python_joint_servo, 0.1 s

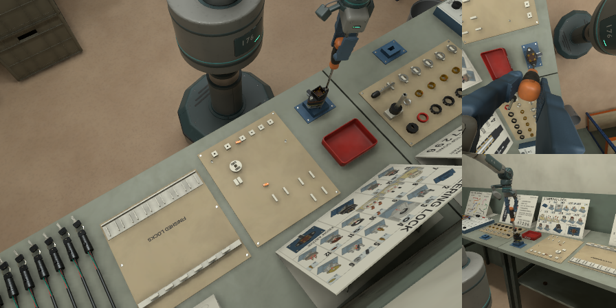R joints 6 17 105 1 60 -53, 518 -51 247, -4 2 -100, -71 70 4, 31. Torso joints 165. Camera 792 -682 964, -33 28 -90, 72 69 -5
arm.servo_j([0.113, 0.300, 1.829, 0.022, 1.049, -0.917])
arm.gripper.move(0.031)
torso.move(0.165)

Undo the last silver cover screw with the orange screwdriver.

arm.servo_j([0.112, 0.299, 1.831, -0.003, 1.053, -1.414])
arm.gripper.move(0.000)
